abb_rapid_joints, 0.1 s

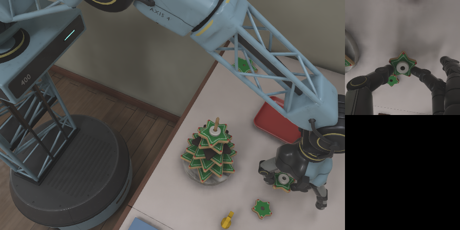R joints 5 59 8 67 -8 55 -1, 906 -9 62, -1 0 -100, 100 9 -1, 38, tips 0 -32 176, 30 94 177, 0 29 178, -30 95 176. Torso joints 505. Camera 746 -380 759, -23 54 -81, 92 39 0
MoveAbsJ [4.8,58.6,8.1,67.1,-8.5,55.3,-1.0], vmax, fine, tool0;
g_MoveTo 38.1;
Set_thumb [0.0,-32.2,175.8];
Set_index [30.3,94.4,176.5];
Set_middle [0.0,29.2,177.8];
Set_ring [-30.3,94.7,176.1];
Set_torso [505.0];

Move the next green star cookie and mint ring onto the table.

MoveAbsJ [4.8,59.5,7.9,67.6,-8.6,53.6,-0.9], vmax, fine, tool0;
g_MoveTo 23.2;
Set_thumb [0.0,-23.4,173.0];
Set_index [30.3,94.9,176.2];
Set_middle [0.0,14.6,173.1];
